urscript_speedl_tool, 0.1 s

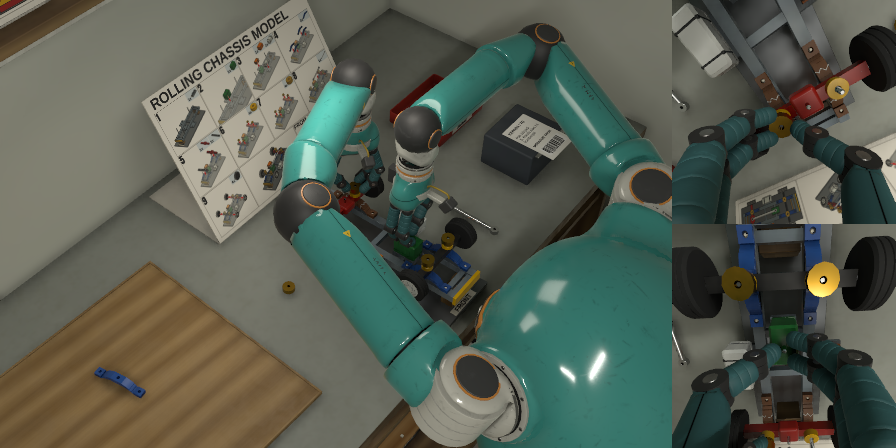R 112 1204 1071, -1 100 0, -62 -1 -79, 4, tips 0 -11 145, 12 10 147, -12 10 146. L 18 1198 1182, 0 100 0, -96 0 -29, 11, tips 0 14 144, 12 -14 147, -12 -12 145. Base. Camera 1315, -1 74 67, 100 1 0

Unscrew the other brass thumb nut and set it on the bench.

speedl(in_tool([0.000, 0.000, 0.000, 0.00, 0.00, 0.00]), a=5) # right
rq_move(230) # right
set_thumb([0.000, 0.000, 0.000]) # right
set_index([0.000, 0.000, 0.000]) # right
set_middle([0.000, 0.000, 0.000]) # right
speedl(in_tool([0.002, -0.004, 0.000, 0.01, -0.02, -1.98]), a=5) # left
rq_move(254) # left
set_thumb([0.000, 0.000, 0.000]) # left
set_index([0.000, 0.010, -0.005]) # left
set_middle([0.000, 0.000, 0.000]) # left
set_base([0.000, 0.000, 0.00])
